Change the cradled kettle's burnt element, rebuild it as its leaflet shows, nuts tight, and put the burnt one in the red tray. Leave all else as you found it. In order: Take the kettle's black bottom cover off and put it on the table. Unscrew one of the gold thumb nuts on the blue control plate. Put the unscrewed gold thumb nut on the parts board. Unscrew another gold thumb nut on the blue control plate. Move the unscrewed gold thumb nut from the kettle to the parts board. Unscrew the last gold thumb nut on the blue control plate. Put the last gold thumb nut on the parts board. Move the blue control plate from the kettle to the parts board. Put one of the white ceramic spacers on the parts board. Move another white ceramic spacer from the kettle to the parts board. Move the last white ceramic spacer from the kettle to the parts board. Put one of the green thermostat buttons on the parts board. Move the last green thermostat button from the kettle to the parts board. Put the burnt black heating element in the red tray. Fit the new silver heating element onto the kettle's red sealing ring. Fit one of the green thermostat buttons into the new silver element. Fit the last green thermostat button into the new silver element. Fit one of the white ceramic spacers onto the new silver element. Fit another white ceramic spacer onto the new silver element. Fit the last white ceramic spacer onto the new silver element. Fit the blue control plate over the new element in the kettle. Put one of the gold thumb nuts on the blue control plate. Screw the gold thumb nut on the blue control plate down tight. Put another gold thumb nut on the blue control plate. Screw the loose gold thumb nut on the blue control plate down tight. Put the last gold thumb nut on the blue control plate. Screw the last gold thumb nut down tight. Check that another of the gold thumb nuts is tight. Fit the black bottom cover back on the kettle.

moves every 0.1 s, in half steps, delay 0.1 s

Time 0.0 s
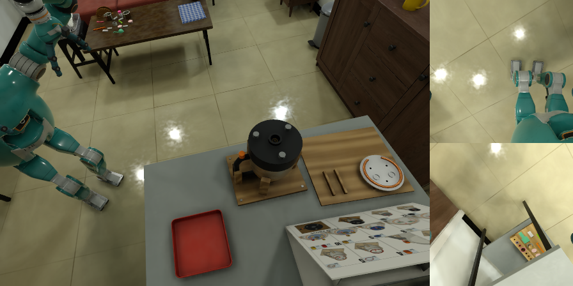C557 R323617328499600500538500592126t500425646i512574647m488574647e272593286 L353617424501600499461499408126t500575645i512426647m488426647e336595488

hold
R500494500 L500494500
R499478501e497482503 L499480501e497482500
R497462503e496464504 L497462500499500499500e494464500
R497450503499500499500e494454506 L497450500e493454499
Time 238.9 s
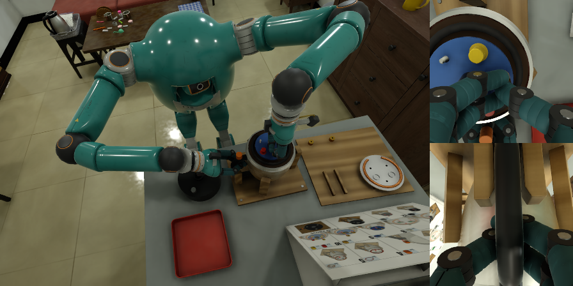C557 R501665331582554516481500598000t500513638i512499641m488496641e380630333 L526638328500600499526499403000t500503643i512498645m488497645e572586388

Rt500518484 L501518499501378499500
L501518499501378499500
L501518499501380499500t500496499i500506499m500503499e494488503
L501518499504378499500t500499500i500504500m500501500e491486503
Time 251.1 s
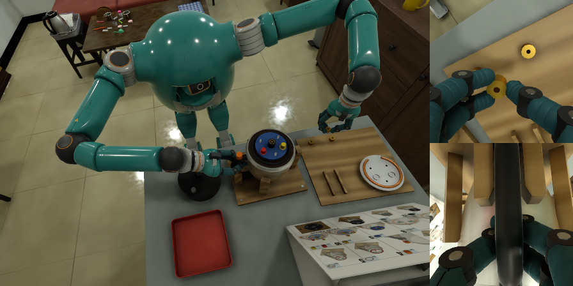C557 R501665331582554516481500598000t500513638i512499641m488496641e380630333 L582675366495600503592506462008t500512645i512486646m488487646e594602438

Rt500518484 L499578501
L500546500
L499522499
L499508499
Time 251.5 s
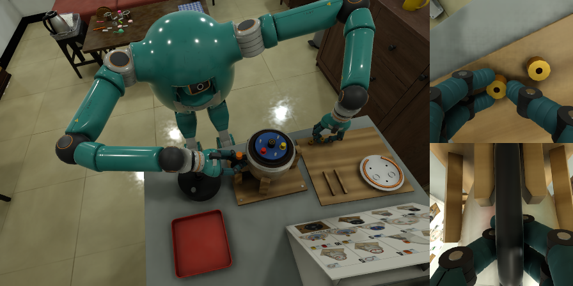C557 R502665331582554516481500598000t500513638i512499641m488496641e380630333 L582690366495600503592506462008t500512645i512486646m488487646e594603433

Rt500518483 L497504500
hold
Lt500493497i500507497m500505498
L499502501500500500500t500497499i500503499m500502499
Rt500518484 Lt500501500i500499500m500499500
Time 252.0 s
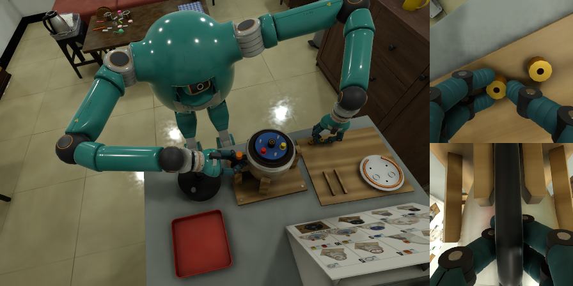C557 R501665331582554516481500598000t500513637i512499641m488496641e380630333 L582690366495600502592505462008t500512645i512486646m488487646e594603433

Rt500518485 Lt500502500i500498500m500498500
Lt500503500i500497500m500497500
Lt500503500
Rt500518484 Li500498500m500498500
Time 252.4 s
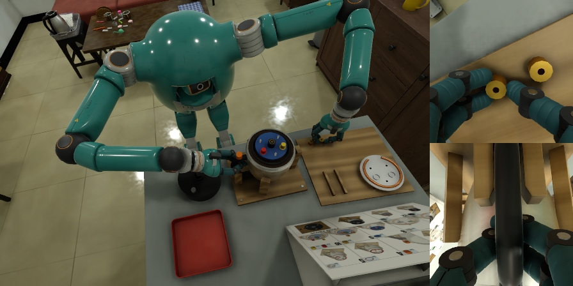C557 R501665331582554516481500598000t500513638i512499641m488496641e380630333 L582690366495600502592505462012t500513645i512483646m488484646e594603433

Lt500504501
Li500501500
Lt500504501i500502500m500501500
Rt500518483 Lt500504501
hold
Lt500504502m500501500
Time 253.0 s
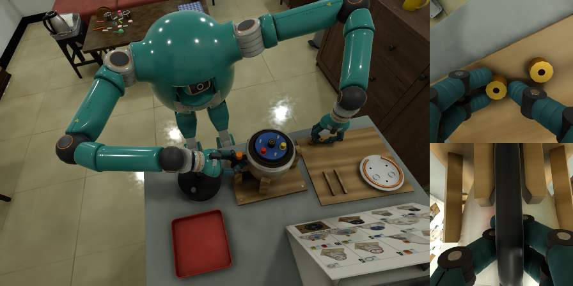C557 R502665331582554516481500598000t500513638i512499641m488496641e380630333 L582690366495600502592505462014t500514644i512483646m488484646e594603433

Lt500504502
Rt500518484 L499498499t500504502
Rt500518485 L497496500
L497490500
L499484499
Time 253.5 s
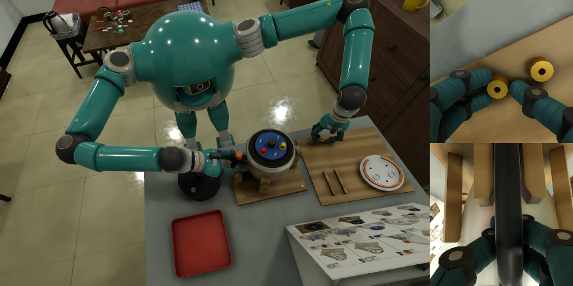C557 R501665331582554516481500598000t500513637i512499641m488496641e380630333 L582690366495600502592505462016t500517646i512484646m488484646e594603433

Rt500518484 L499480499t500501499m500499500
L499474499t500502499i500497500m500497500
L499456499t500504499i500495500m500495500
L499438499m500495501
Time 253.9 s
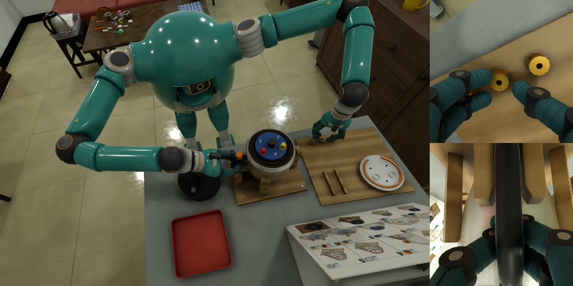C557 R502665331582554516481500598000t500513638i512499641m488496641e380630333 L582684366495600502592505462020t500519645i512483646m488483646e594603436

Rt500518483 L500412500
L499386499500502500500
L497374497500512500500
L492372494501524499500
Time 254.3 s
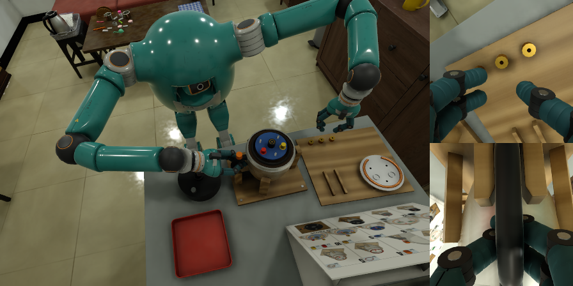C557 R502665331582554516481500598000t500513638i512499641m488496641e380630333 L582667366495600502592505462026t500522645i512479646m488479647e594602439

Rt500518484 L476376487500532497500
Rt500518485 L458384477500536497500
L431412464501538499500e485460439
L406442450501540499500
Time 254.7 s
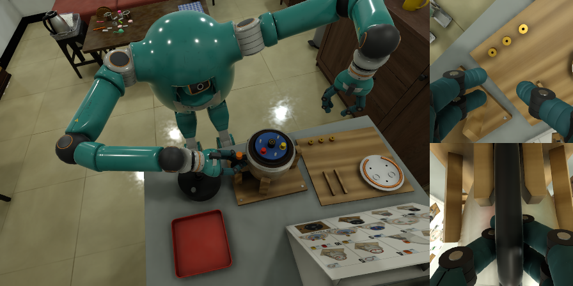C557 R501665331582554516481500598000t500513637i512499641m488496641e380630333 L577640364497600502582503443026t500522645i512479646m488479647e593598434

Rt500518484 L387464440499540499500
L380488438499538499500
L383502441499538499500
L383502441497538500500e451464413
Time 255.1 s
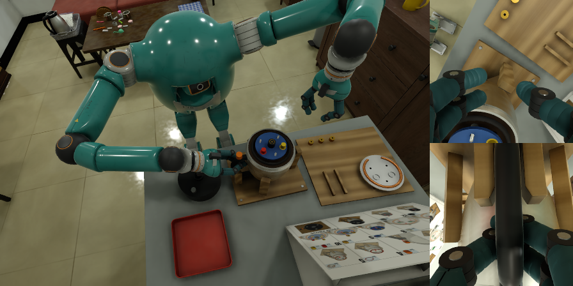C557 R502665331582554516481500598000t500513638i512499641m488496641e380630333 L555631352499600502562502422026t500522645i512479646m488479647e587588416

Rt500518483 L390502442497538500500e446466419
L397502447497536500500
L421508460499532501500
Rt500518484 L449512474499528501500
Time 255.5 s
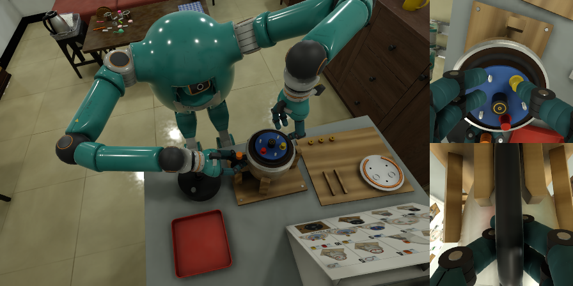C557 R501665331582554516481500598000t500513637i512499641m488496641e380630333 L529632338501600501535501406026t500522645i512479646m488479647e574581395

Rt500518485 L476510487499516501500
hold
L499500499
Rt500518484
